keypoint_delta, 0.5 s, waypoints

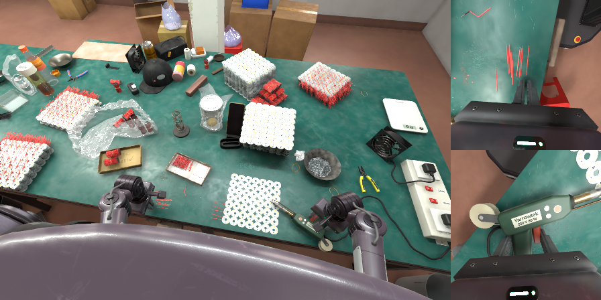R 356 799 176, 0 100 -1, -63 1 78, 54. L -301 804 241, 0 100 1, -17 1 -99, 5. Base. Head 12 58. Camera 1567, 0 85 53, 100 0 0

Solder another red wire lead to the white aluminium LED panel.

R482472501518499542521495520 L510502499499500495500499504 B500500500 E500500
